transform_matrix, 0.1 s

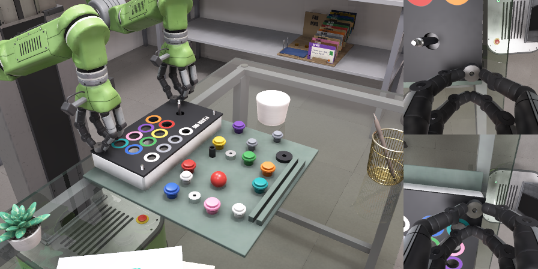R 330 -124 68, 0 0 -100, -99 -11 0, 17, tips 19 -10 145, 18 22 146, -18 6 145, -18 -3 146. L 338 146 68, 0 0 -100, -100 9 0, 17, tips 19 17 146, 18 -15 146, -18 -5 145, -18 4 146. Base. Camera 912 -600 551, -47 69 -55, 84 55 -2
right matrix: 0.108 -0.994 0.002 0.330 -0.994 -0.108 0.002 -0.124 -0.002 -0.002 -1.000 0.068; gripper: 0.017; thumb: 0.019 -0.010 0.145; index: 0.018 0.022 0.146; middle: -0.018 0.006 0.145; ring: -0.018 -0.003 0.146
left matrix: -0.086 -0.996 -0.002 0.338 -0.996 0.086 0.000 0.146 0.001 0.002 -1.000 0.068; gripper: 0.017; thumb: 0.019 0.017 0.146; index: 0.018 -0.015 0.146; middle: -0.018 -0.005 0.145; ring: -0.018 0.004 0.146
base: 0.000 0.000 0.000

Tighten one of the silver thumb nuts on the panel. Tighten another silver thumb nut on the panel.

right matrix: -0.241 -0.971 0.001 0.336 -0.971 0.241 0.001 -0.126 -0.002 -0.001 -1.000 0.069; gripper: 0.002; thumb: 0.019 0.015 0.130; index: 0.018 -0.016 0.126; middle: -0.018 -0.029 0.121; ring: -0.018 0.032 0.119
left matrix: -0.436 -0.900 -0.002 0.344 -0.900 0.436 0.002 0.143 -0.001 0.003 -1.000 0.068; gripper: 0.002; thumb: 0.019 -0.008 0.133; index: 0.018 0.023 0.123; middle: -0.018 0.030 0.120; ring: -0.018 -0.031 0.120
